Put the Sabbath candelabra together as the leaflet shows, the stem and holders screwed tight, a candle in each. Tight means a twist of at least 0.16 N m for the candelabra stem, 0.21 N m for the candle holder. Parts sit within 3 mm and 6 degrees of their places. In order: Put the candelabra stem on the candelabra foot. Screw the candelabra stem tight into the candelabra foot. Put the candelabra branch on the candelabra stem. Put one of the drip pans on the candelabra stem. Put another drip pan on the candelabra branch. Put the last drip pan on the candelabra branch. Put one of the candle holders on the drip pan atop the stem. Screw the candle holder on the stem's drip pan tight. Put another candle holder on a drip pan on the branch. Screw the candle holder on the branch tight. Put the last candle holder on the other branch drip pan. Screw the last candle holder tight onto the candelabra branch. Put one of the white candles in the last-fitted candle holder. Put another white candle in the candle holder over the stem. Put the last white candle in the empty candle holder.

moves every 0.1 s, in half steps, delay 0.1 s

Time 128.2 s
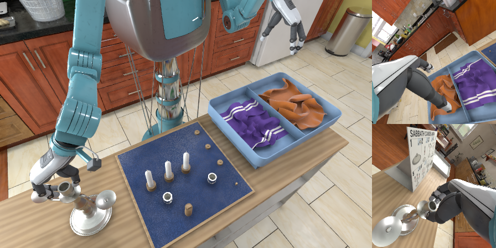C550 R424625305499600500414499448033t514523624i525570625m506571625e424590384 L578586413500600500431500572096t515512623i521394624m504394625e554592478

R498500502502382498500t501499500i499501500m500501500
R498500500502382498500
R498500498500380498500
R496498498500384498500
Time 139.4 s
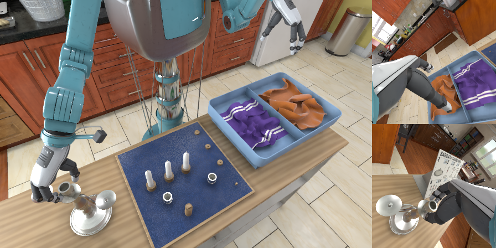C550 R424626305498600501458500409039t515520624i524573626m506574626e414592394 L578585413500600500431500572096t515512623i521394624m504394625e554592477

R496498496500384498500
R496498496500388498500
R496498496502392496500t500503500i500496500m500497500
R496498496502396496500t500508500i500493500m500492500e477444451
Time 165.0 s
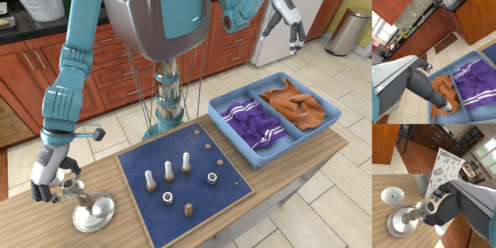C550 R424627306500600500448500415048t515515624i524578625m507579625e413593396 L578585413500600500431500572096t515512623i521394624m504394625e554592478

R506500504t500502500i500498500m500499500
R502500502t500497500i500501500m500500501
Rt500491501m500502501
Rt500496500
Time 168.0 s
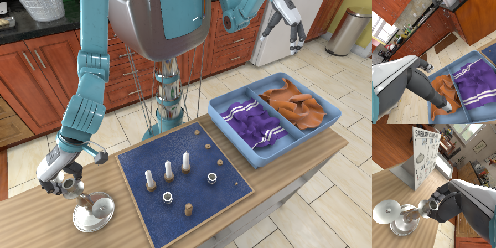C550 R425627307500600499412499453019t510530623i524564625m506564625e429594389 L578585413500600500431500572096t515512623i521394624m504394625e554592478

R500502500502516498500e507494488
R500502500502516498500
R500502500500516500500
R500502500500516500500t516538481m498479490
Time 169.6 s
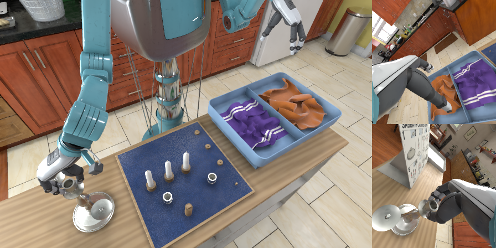C550 R425627307500600500405500469029t511525623i526569625m507570625e432592385 L578585413500600500431500572096t515512623i521394624m504394625e554592478

Rt502497501
R500496500t502499500
R500478500t501500500
R502456500500498500500t501499500i500501500m500501500
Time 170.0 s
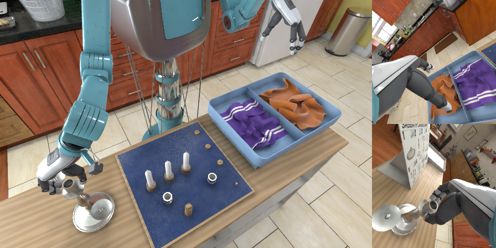C550 R425627307500600500405500469043t514518624i524576625m506576625e432592385 L578585413500600500431500572096t515512623i521394624m504394625e554592478

R522442495500488500500
R547442489500478500500
R571464482500462500500
R587492477500448500500
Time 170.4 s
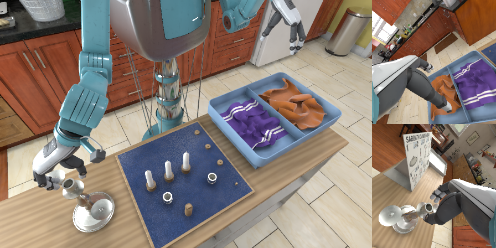C550 R429618307500600500407500464044t515518624i524576625m506576625e433591383 L578585413500600500431500572096t515512623i521394624m504394625e554592478

R599514480500442500500
R607526487500440500500e512504507
R604540498500440498500e505510514
R595552508500440498500
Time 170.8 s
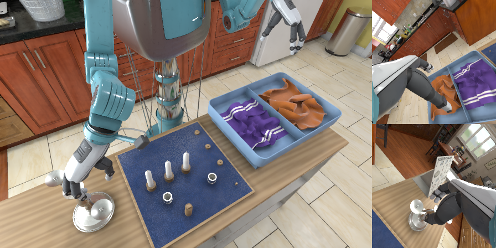C550 R450617302499600500430499429044t515517624i524577625m506577625e436591383 L578585413500600500431500572096t515512623i521394624m504394625e554591478

R585566519500440498500
R580574527500438498500
R576582533500438498500
R578586537500440498500
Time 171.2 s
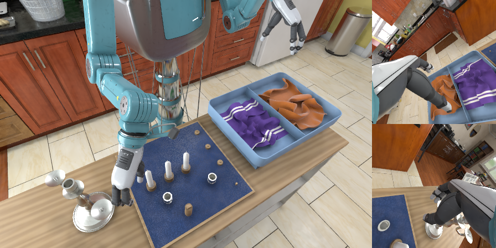C550 R467628305499600500462500408044t515517624i524577625m506577625e436594388 L578585413500600500431500572096t515512623i521394624m504394625e554592478

R572584538500444498500
R562578534500448498500
R540566526500462498500
R519552513500478498500
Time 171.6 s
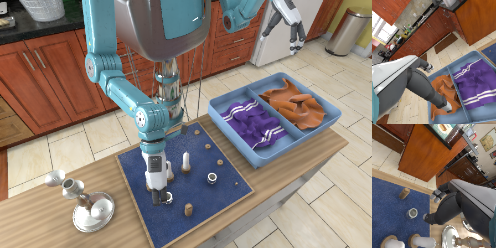C550 R484647313499600500508500400044t515517624i524577625m506577625e434596393 L578585413500600500431500572096t515512623i521394624m504394625e554592478

R506530504
R502512502
hold
hold
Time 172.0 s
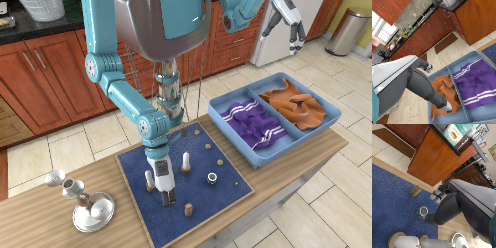C550 R487654315500600500518500402044t515517624i524577625m506577625e434597393 L578585413500600500431500572096t515512623i521394624m504394625e554592478

hold
R498518500
R498536500t500503500i500497500m500497500
R500546502t500505499i499498500m500497499
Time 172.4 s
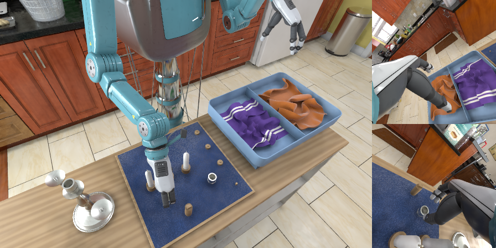C550 R486657315500600500518500402044t515517624i524577625m506577625e434597393 L578585413500600500431500572096t515512623i521394624m504394625e554592478

R500546502500498500500t501518497i499492499m500491498
R500540502t500504500i500498500m500498500
R500528500500500500500t501513498i500492499m500493499
R500516500t499491502i500502501m500503501
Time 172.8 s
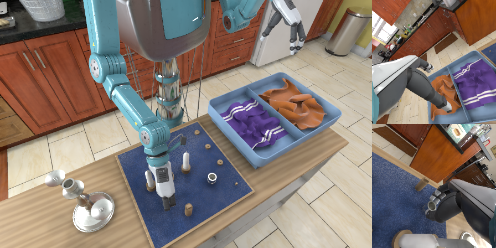C550 R487665315500600500519500402028t516528623i524571625m506571625e437597393 L578585413500600500431500572096t515512623i521394624m504394625e554592478

hold
Rt499489501m500505501
Rt500503500i500497500m500497500
Rt500507500i500494500m500495500
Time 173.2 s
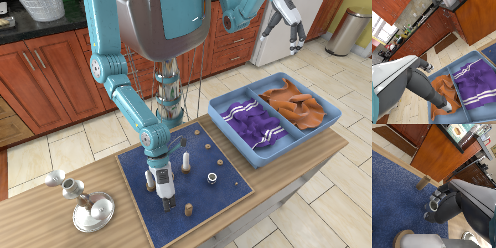C550 R487667315500600500518500402038t515520625i523572626m506573625e438597393 L578585413500600500431500572096t515512623i521394624m504394625e554592478

hold
Rt500506500i500494500m500495500
Rm500495500
Rt501507498i500496499m500497499
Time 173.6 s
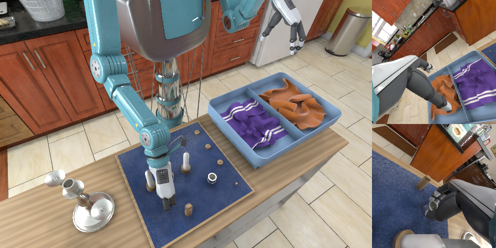C550 R487667315500600500518500402024t515528625i524566626m506567625e438597393 L578585413500600500431500572096t515512623i521394624m504394625e554592478

Rt502522492i499490496m499491496
Rt504534485i498484494m499486493
Rt503530488i498485495
Rt503530488i497483495m500485494
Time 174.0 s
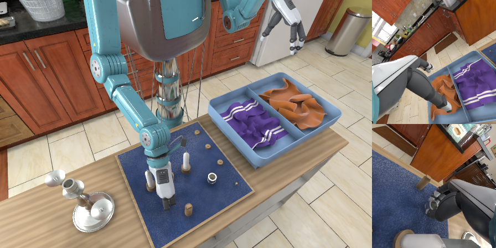C550 R486667315500600500518500402019t515531624i524565625m506566625e438597393 L578585413500600500431500572096t515512623i521394624m504394625e554592478

hold
Rt503528489i497484495
Rt503525491i498487496m500488496
Rt502521492i498489496m500490496
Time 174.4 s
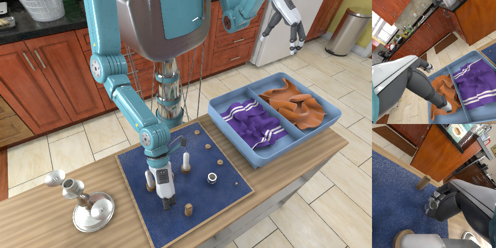C550 R486667315500600500518500402019t515531624i524564626m506566625e438597393 L578585413500600500431500572096t515512623i521394624m504394625e554592478

Rt502518494i498491497m500492497
Rt502515495i498492497m500493497
Rt502514496
R500494500t502516495i499490497m500491497
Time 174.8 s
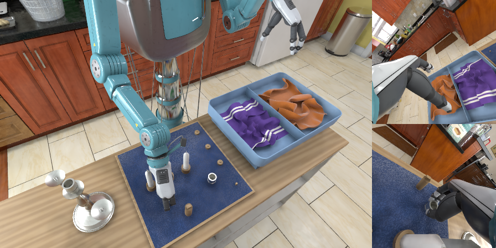C550 R487667315500600500518500402020t515530624i524565625m506567625e438597393 L578585413500600500431500572096t515512623i521394624m504394625e554592478

R498474500500498500500t502521493i498488496m499489496
R498448498500496500500t503525491i498487496m499488495
R498416498500492500500e459492490
R494396498500486500500i498487496
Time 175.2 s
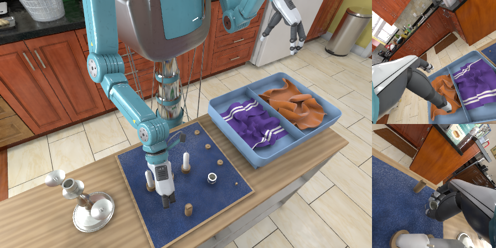C550 R486659315500600500520500402020t515531624i524564625m506566625e435597393 L578585413500600500431500572096t515512623i521394624m504394625e554592478

R476388507500478500500
R453392517502472500500
R428412527502460500500
R408434534502446500500t502523492m500489496
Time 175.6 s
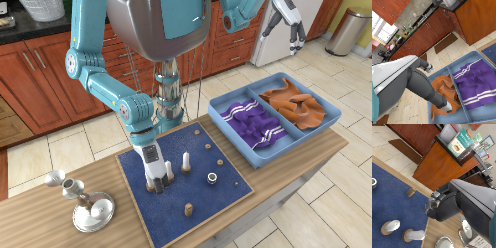C550 R480636317500600499537499407019t515531624i524564625m506566625e421593391 L578585413500600500431500572096t515512623i521394624m504394625e554592478

R394450537502442500500
R388456535502442500500
R385464527502442500500e391404515
R383468515502442500500t502521492i498489496m500490496e421418517
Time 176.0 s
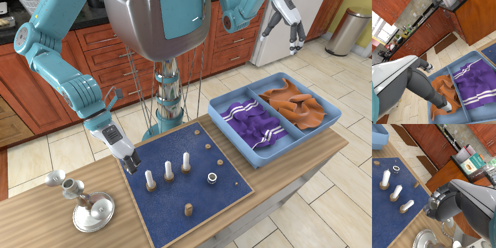C550 R460627324500600500567500426020t515530624i524564625m505566625e392577392 L578585413500600500431500572096t515512623i521394624m504394625e554592478

R380474501500442500500t502521493e449440513
R377480492500442500500i498489497e472460504
R375490484500444500500t502522492
R376498476500446500500i498488496
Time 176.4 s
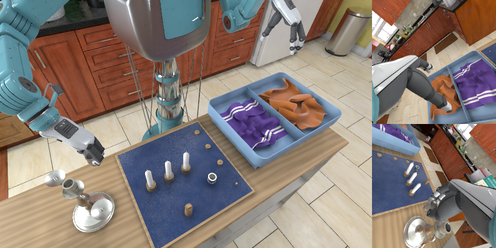C550 R432621325500600500594500465020t515530624i524564625m505566625e380564395 L578585413500600500431500572096t515512623i521394624m504394625e554592478

R382502471502448500500
R392504471502452502500t502521493i498489496
R420512477500464502500
R453518487500478502500
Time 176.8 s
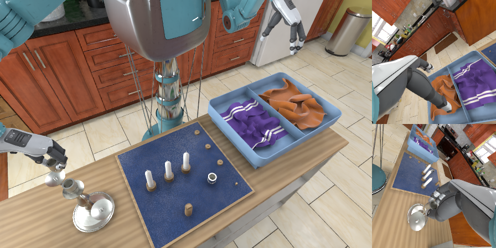C550 R409622319500600500600500501019t515530624i525564625m505566625e384560385 L578585413500600500431500572096t515512623i521394624m504394625e554592478

R478516495500490502500
hold
hold
hold
hold
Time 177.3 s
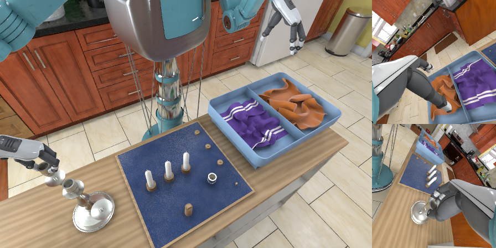C550 R405624318500600500600500508020t515530624i524564625m505566625e387559380 L578585413500600500431500572096t515512623i521394624m504394625e554592478

hold
R498504500498500498500
R498508500
R498510500
R498510500
